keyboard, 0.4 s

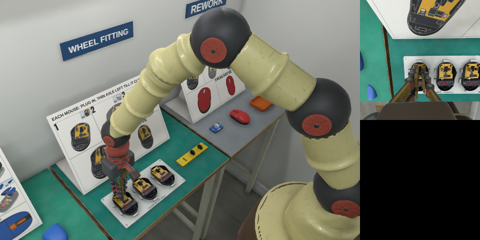R -132 861 592, -1 100 0, 67 1 74, 6. Base. Camera 910, 5 66 75, 100 -8 0

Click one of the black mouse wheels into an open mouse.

> d1 f2 s1 x6
